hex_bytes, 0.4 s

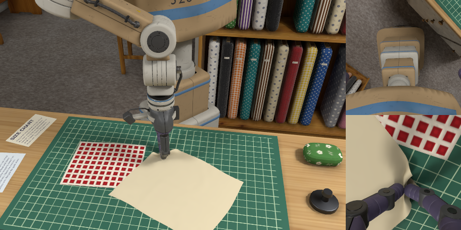R -31 577 596, 0 100 0, -20 0 98, 0, tips 0 -7 147, 0 8 147. L 149 240 868, 0 100 0, -81 0 -58, 126, tips 0 75 146, 0 -74 147. Camera 598, -1 61 79, 100 1 0

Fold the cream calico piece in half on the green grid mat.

7FB75A751800800800FFF800800800800800800800801800800800800000800800800800800800
